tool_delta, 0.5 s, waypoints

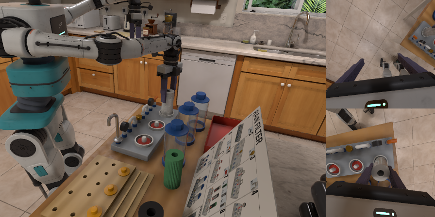R 45 416 890, -1 100 0, 63 0 77, 55. L -146 241 1204, 0 100 0, 35 0 -94, 128. Base. Camera 536, 3 47 88, 100 -5 0

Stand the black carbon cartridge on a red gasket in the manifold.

R500500495500500500518 L501500500 B500500500
